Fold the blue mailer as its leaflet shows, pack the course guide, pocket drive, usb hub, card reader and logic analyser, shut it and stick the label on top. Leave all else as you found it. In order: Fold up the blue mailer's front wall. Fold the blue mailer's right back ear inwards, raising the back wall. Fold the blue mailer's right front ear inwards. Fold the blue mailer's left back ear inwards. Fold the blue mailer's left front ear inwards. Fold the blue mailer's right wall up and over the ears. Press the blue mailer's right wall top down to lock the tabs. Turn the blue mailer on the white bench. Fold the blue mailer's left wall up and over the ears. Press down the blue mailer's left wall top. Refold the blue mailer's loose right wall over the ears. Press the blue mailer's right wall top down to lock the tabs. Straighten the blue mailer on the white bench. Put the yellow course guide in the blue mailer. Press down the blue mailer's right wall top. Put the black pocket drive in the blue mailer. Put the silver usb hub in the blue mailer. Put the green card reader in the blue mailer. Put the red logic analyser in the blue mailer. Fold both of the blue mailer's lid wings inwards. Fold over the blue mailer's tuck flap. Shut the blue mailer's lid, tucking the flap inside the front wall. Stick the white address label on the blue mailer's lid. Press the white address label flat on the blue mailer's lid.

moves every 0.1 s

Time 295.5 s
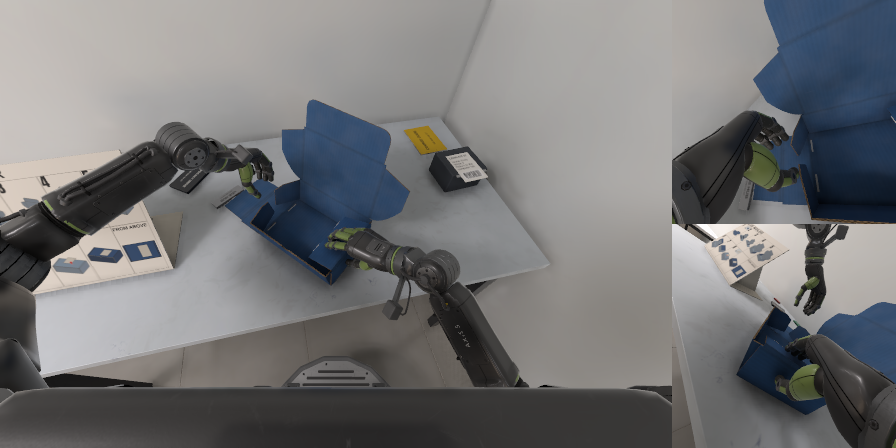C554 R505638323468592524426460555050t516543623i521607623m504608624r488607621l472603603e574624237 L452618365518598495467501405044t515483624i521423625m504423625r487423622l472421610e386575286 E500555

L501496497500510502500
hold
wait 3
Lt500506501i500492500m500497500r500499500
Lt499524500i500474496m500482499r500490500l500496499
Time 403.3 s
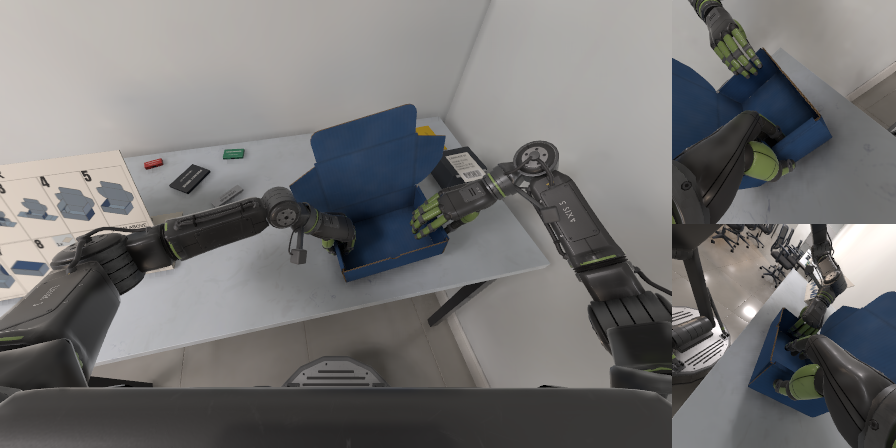C554 R559624335486599499402486484057t515537625i522609623m504609625r486610621l471605602e606595274 L501644332508600501402508481004t513469625i522449624m504450624r488451619l472426609e407590295 E500555

R482486489499514509500 Lt503479494
R478492487499514509500 Lt503478493i499506498m501507496r500502499
R475494486499514509500
R472495487500514509500
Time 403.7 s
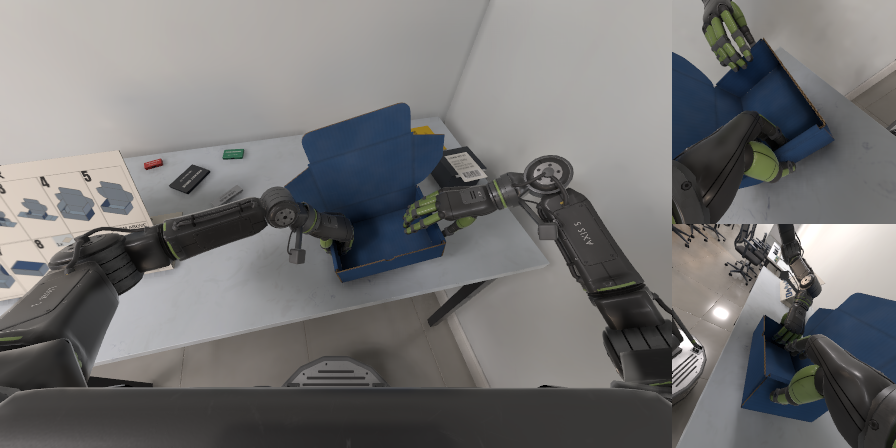C554 R551620331475597503403475506077t512518627i522609623m504610625r486610621l471605602e608598265 L499644333507600501402507481004t513472626i521452623m505452623r488452619l472426609e406590295 E500555

R473497488500513509500 Li500503499m500505497
R480500493 Lm500505497
R487502497
Li499502499
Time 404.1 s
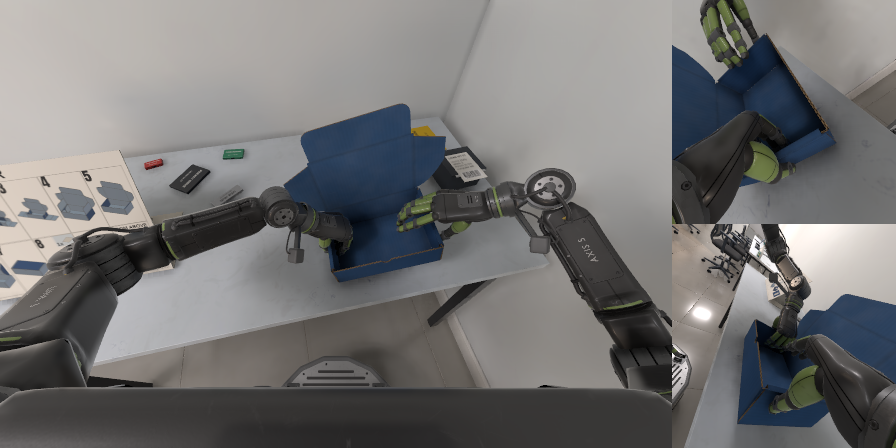C554 R548619329471596506405471515088t509507627i522609623m504610625r486610621l471605602e609599259 L499644333507600501402507480005t512473626i522454623m506453622r488452619l472426609e406590295 E500555

hold
Rt507531499i500501500
Rt522535498i501508496m500505499r500501500
Rt545549490i502520489m500517495r500509496l499503498
Rt554567474i504529480m500527490r498521489l496505496
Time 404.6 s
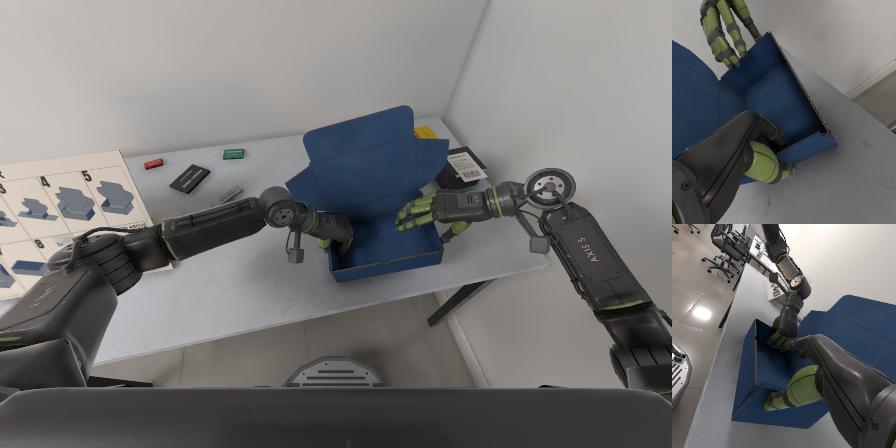C554 R548619329472596505405471514095t529507627i523616620m504617624r486613620l471606601e609599259 L499644333507600501402507480005t511474626i521455622m506454622r488452619l472426609e405590295 E500555

Rt538584458i504525480m500533481r497524486l492512490
Rt508587452m500524483r497523483l491515486
Rt477575464m500514489l493511489
Rt470549484i500504496m500503497r499505495
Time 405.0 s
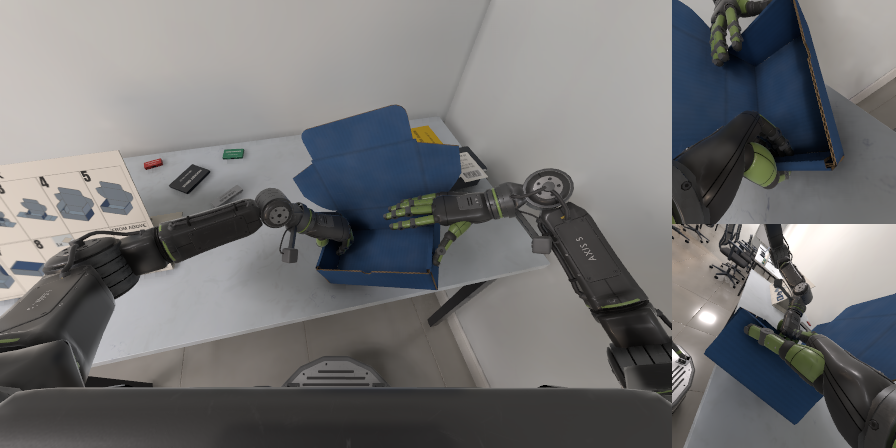C554 R547619328469595504406468509060t597569574i526638604m504652604r483642601l462618591e609600259 L499644333514599500402514483009t504474623i521454622m507446625r487439623l472426609e404591293 E500555

Rt473522507i496492507m500486511r500497503l498503496
Rt465507517i491460523m499446522r501470518l500492506
Rt454496517i492426524m501407498r505421511l507453513
Rt438487508i496426511m502414464r507407471l514426489
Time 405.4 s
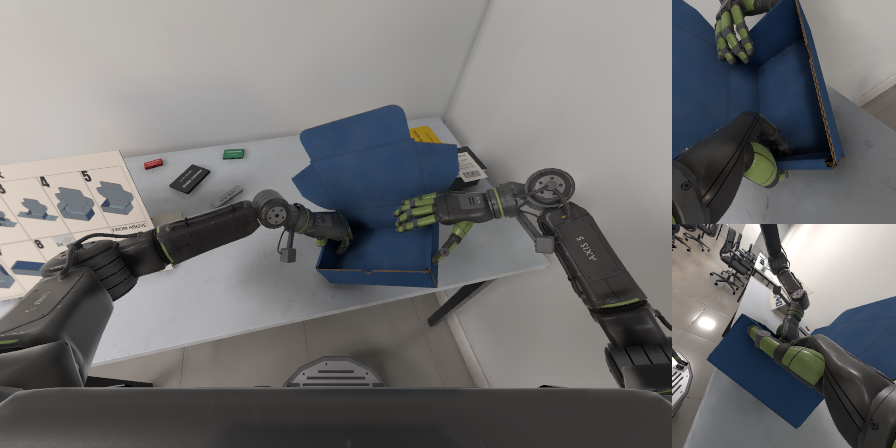C554 R547618328465594502407465508021t590558589i518598626m504591624r485603620l463602603e608600260 L499644334515599500403515482005t506471623i521454622m507448625r486441623l472426609e404591293 E500555

Rt433488494i499454500m502453451r506436450l514437461
Rt446502481i501479496m501487468r503479460l514474457 Lm499507496
Rt460514474i500493498m501493477r502493473 Lr502510496
Rt462512475i500496499m501492480r501494476l505494476
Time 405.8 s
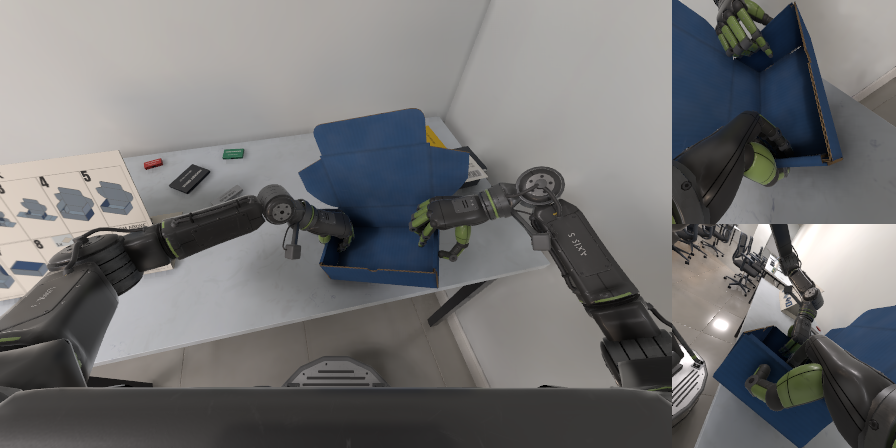C554 R546621325470595496405470503005t554530592i517550625m505551586r489547584l473544578e608600262 L500643335512599501402512483003t503471623i521455622m506449624r486442623l472426609e406590294 E500555

R494495509506518502500t463512479i500497499m501491484r501495478l503496475
R483496506507525504500t466511481i500498500m501491484r501495479l503497476 Lr502513495
R468503495506526506500t480507481m501497494r500498492l502499492
R458510491503524506500m501494495r500496496l502500503e488523466
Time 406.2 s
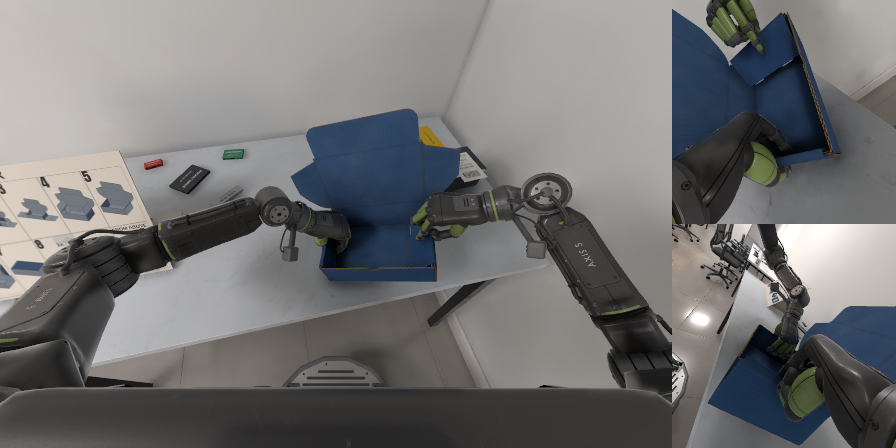C554 R543618327467594508408466517000t518542581i517549625m506545571r490542562l477540553e608601257 L497644334510599501402510482005t505474624i521455622m505453622r487448621l472426609e404590294 E500555

R498500501500500500500t499502488m500498501r500498502l501499504 L498500501500500500500r501508497
R502501504499495499500m500498504r500499504l500499505 L501500501r502508497
R513495507t502502496r500500505l500499503 Lt506478494i499506497m499509494r502510496
Rt503501499m500499503 Lt502482495i498511495r501507497
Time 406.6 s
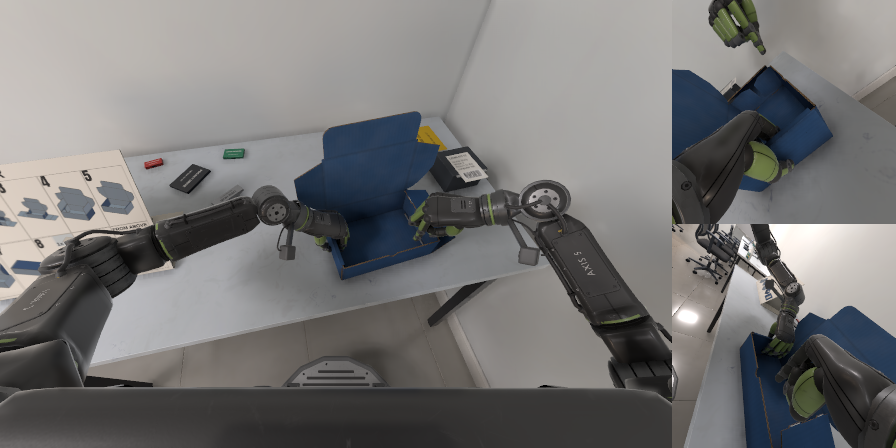C554 R542617327466594509408465519000t517544580i518546624m506544572r490540565l477539559e609601255 L497644334511599500402511482004t512468625i522448625m504450624r488452621l472426609e404590293 E500555

Rt503501500 Lt500482495i498513494r501505498
hold
Rt501500500
Rt501500500
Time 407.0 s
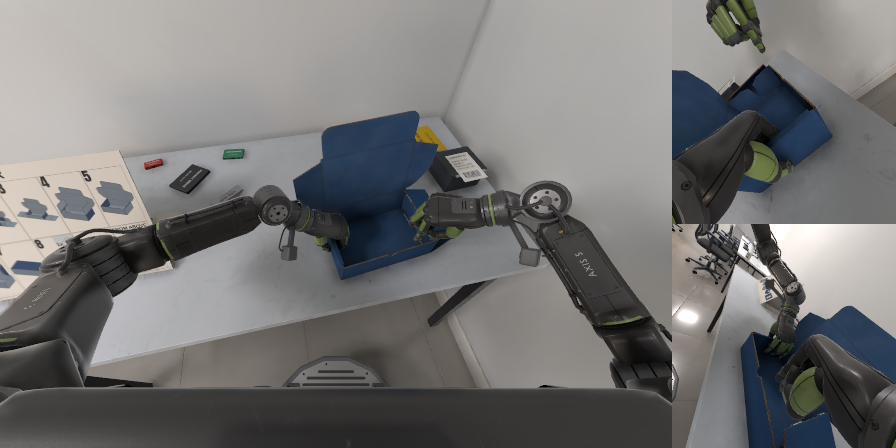C554 R542617327466594509408465520000t520544580i517546624m506544574r490540566l477539559e609601255 L497644334510600501402510482004t511470625i519449624m502451623r489452621l472426609e404590294 E500555

Rt501500500
Rt501500500
hold
R493500498500503501500
R480501496501508502500
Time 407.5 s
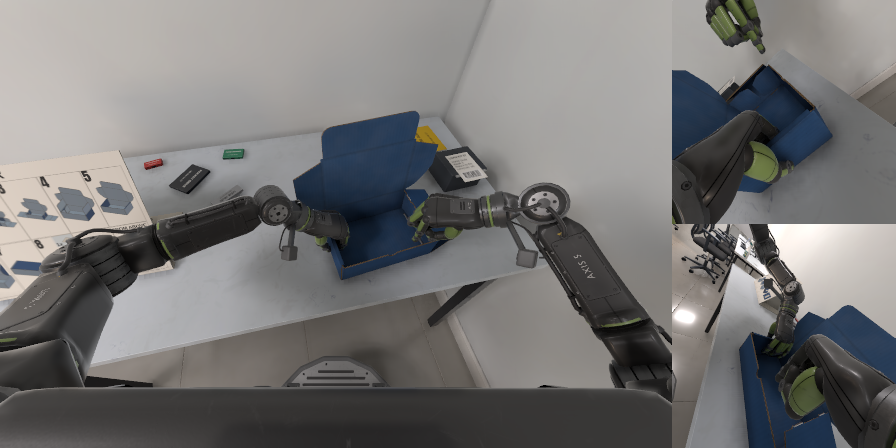C554 R540618327466593510409465523000t521544580i517546624m506544574r490540566l477539559e608602254 L497644334510600501402510482004t511470625i519449624m502451623r489453621l472426609e404589294 E500555

R470503493502511503500
R467504491502511504500
R467504491502511505500
R467504492502512505500
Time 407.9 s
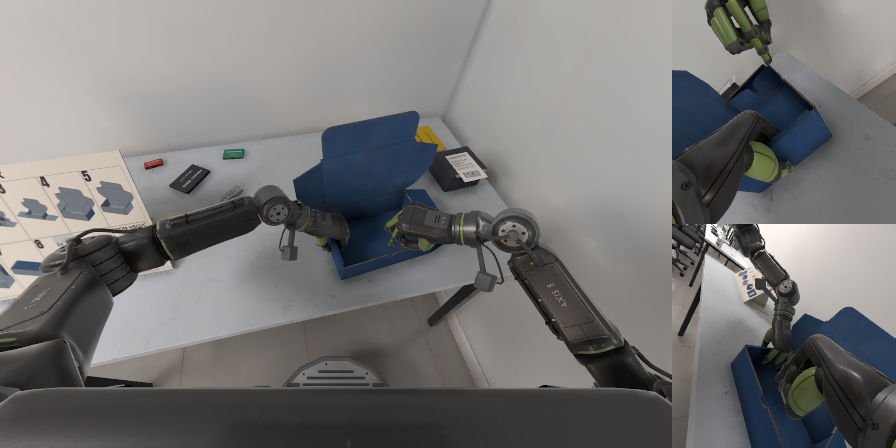C554 R527620324463591519417458536000t521544580i517546624m506544574r490540566l477539559e604607249 L497644334510600501402510482004t511470625i519449624m502451623r489453621l472426609e404589294 E500555

R467504492502512504500
R467504492502512504500
R467503492502512504500
R467503492502511504500e451527476
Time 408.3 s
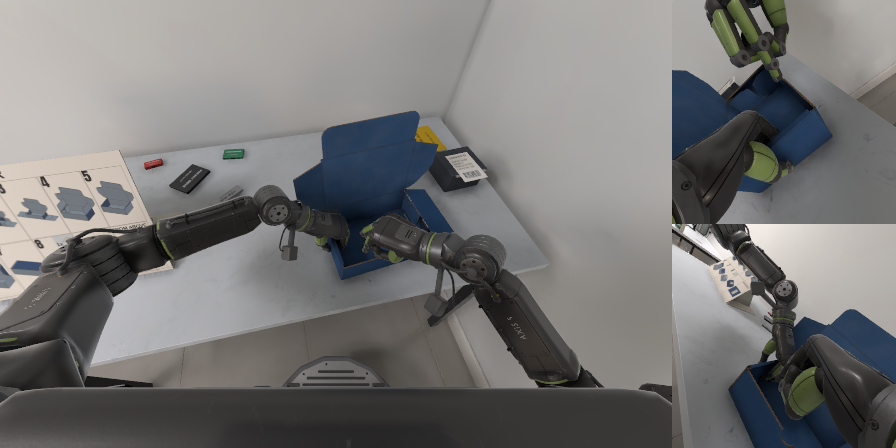C554 R513621321461588527427453549000t521544580i517546624m506544574r490540566l477539559e593616242 L497644334510600501402510482004t511470625i519449624m502451623r489453621l472426609e404589294 E500555

R469506495502509504500e440527473
R471512498501506502500e444520478
R479512499
R490506499
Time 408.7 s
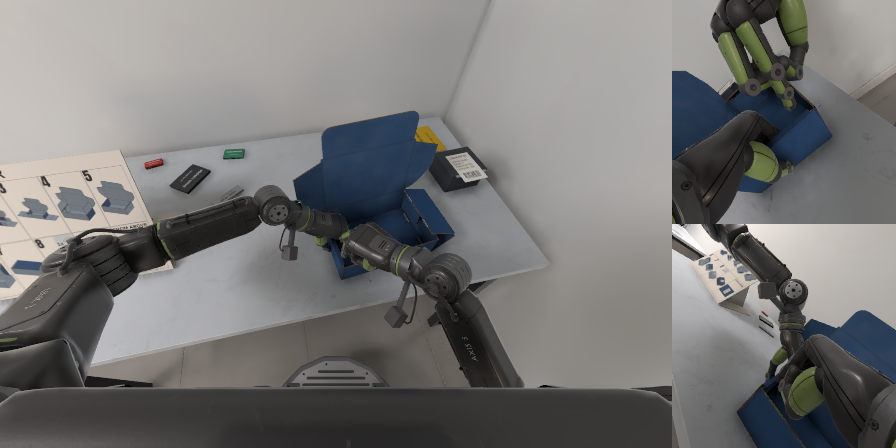C554 R503626321461587531432450554000t521544580i517546624m506544574r490540566l477539559e572625233 L498644334510600501402510482004t511470625i519449624m502451623r489453621l472426609e405590294 E500555

hold
hold
hold
hold
R501500500
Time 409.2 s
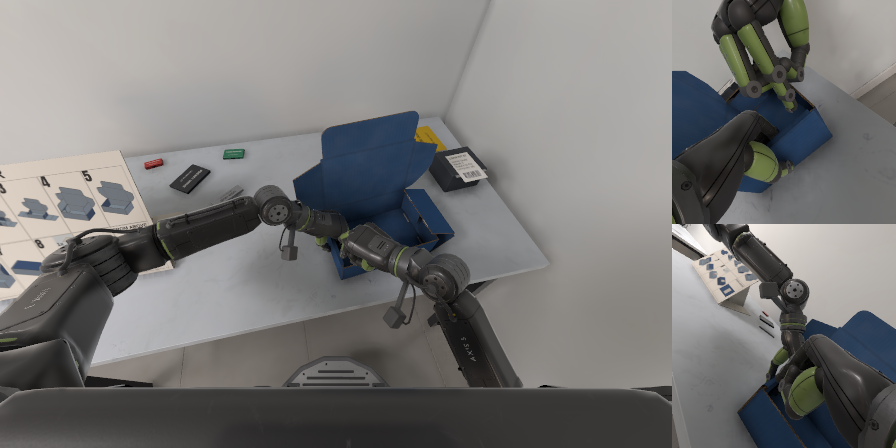C554 R503626321461587531432450554000t521544580i517546624m506544574r490540566l477539559e572625233 L497644334510600501402510482004t511470625i519449624m502451623r489453621l472426609e405590294 E500555

hold
hold
hold
R500503499
R500507499
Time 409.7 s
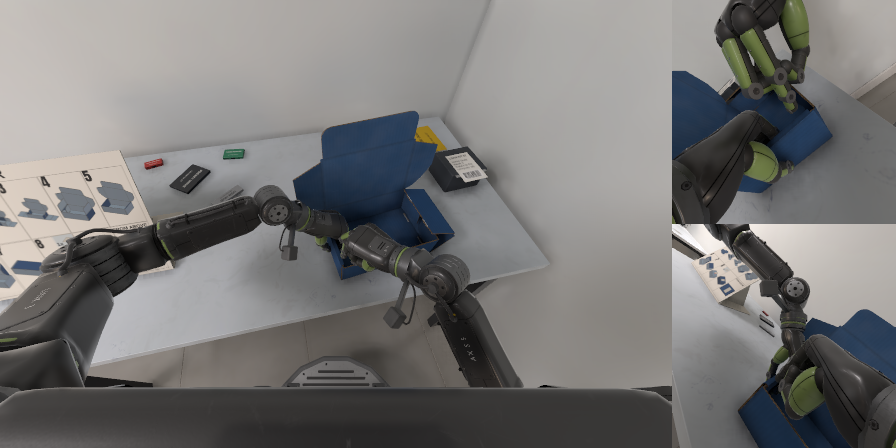C554 R503627321461587531432450554000t521544580i517546624m506544574r490540566l477539559e572625233 L497644334510600501402510482004t511470625i519449624m502451623r489453621l472426609e405590294 E500555

R500507499
R500505499
R499504499
R499504499
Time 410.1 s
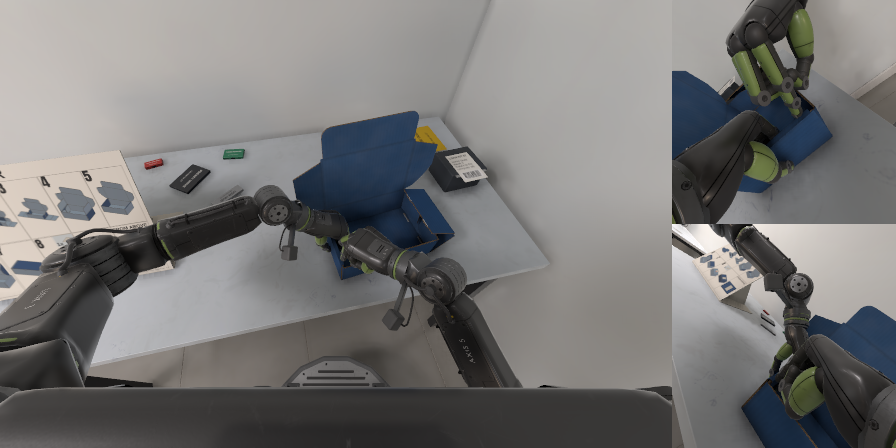C554 R503629321461587531432450554000t521544580i517546624m506544574r490540566l477539559e572625232 L497644334510600501402510482004t511470625i519449624m502451623r489453621l472426609e404590294 E500555

R499504499
R500506499i500502501
R500508499
R501509500i500502501
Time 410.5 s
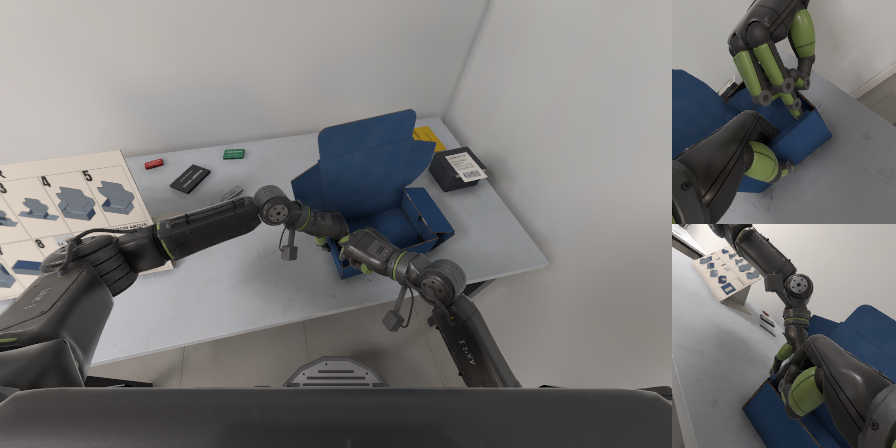C554 R502630321460586532433449553000t521544580i517548625m506544574r490540566l477539559e572625232 L497644335510600501402510482004t511470625i519450624m502451623r489453621l472426609e404590295 E500555

R501510500
R500509501
hold
Ri499500500
hold
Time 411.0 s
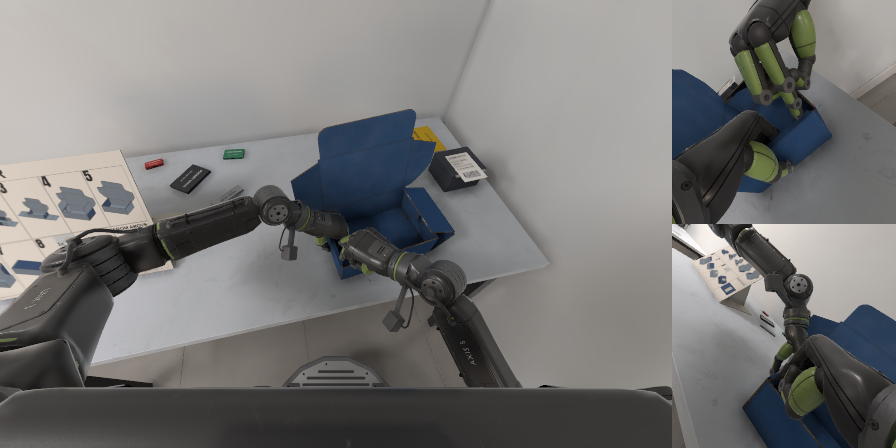C554 R503630321460586532433449553000t521544580i517548625m506544574r490540566l477539559e572624232 L497644335510600501402510482004t511470625i519450624m502451623r489453621l472426609e404590295 E500555

R500509501
Lt500499500i500494502m499496502r499492504
Lt500499500i499489503m498493504r499487505
Lt500499500i499489502m497490504r499484505
